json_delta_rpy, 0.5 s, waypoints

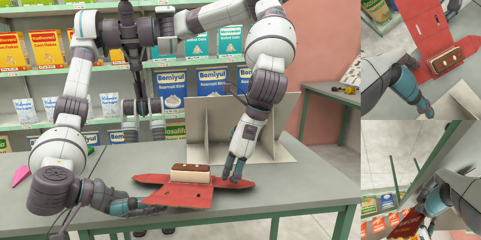R 825 127 72, 11 99 3, -64 9 -76, 4, tips 21 46 153, 30 70 154, 6 71 155. L 666 359 101, -63 -7 -77, -75 32 58, 119, tips 21 14 152, 30 -130 154, 6 -130 154. Base. Camera 1286 174 463, -94 4 -34, 7 100 -6

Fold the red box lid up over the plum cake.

{"right": {"position": {"x": 0.0, "y": 0.0, "z": 0.4}, "thumb": {"thumb_x": -0.2, "thumb_y": 0.0, "thumb_z": 0.0}, "index": {"index_x": 0.0, "index_y": 0.1, "index_z": 0.1}, "middle": {"middle_x": 0.1, "middle_y": -0.7, "middle_z": -0.2}}, "left": {"position": {"x": -5.7, "y": 0.0, "z": -13.0}}, "base": {"forward": -0.2, "left": 0.1, "turn_left": 0.0}}
